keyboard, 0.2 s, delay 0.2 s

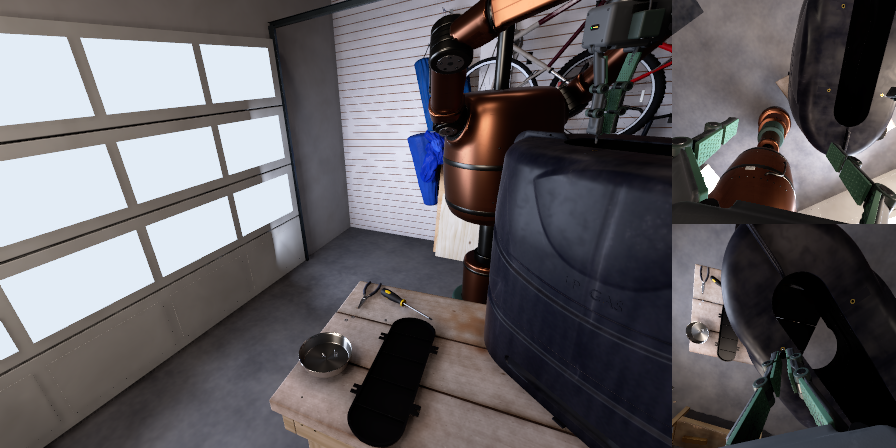R 472 99 610, 0 100 3, 100 0 2, 11. L 696 -15 783, 0 100 0, -98 0 -19, 138. Camera 1656, -4 38 92, 100 10 0

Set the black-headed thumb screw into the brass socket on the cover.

R> a1 f3 s1 x4
